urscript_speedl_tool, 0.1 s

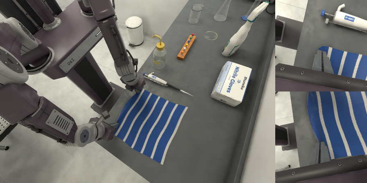R -188 639 139, 20 93 32, 86 -1 -50, 2. L -73 641 334, 7 99 12, 87 -1 -50, 2. Camera 661, -10 89 45, 99 11 0

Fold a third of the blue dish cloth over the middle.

speedl(in_tool([0.025, -0.127, -0.031, 0.00, 0.00, 0.00]), a=5) # right
rq_move(255) # right
speedl(in_tool([0.008, -0.130, -0.028, 0.00, 0.00, 0.00]), a=5) # left
rq_move(255) # left
